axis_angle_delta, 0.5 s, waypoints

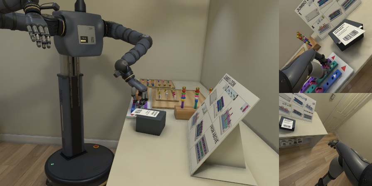R 415 -400 351, 0 0 -100, 98 -18 0, 96, tips 15 -30 113, 21 123 113, 4 124 114, -13 124 110, -29 118 91. L 584 12 63, 3 2 -100, -90 -43 -3, 3, tips 16 -38 124, 24 -55 125, 6 -56 125, -10 -43 56, -22 -41 51. Base. Camera 1311 -761 410, -66 70 -26, 72 69 4

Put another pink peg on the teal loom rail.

right position: 0.0 0.0 0.0; thumb: 0.0 0.0 0.0; index: 0.0 0.0 0.0; middle: 0.0 -0.1 0.0; ring: 0.0 0.0 0.0; little: 0.0 0.1 -0.1
left position: -0.1 0.1 -0.3; rotation: -0.15 -0.60 -0.79 0.4; gripper: 0.0; thumb: 0.0 -0.7 -0.2; index: -0.1 0.2 -0.1; middle: 0.0 0.4 -0.2; ring: 0.0 0.0 0.0; little: 0.0 0.0 0.0
base: 0.0 0.0 0.0
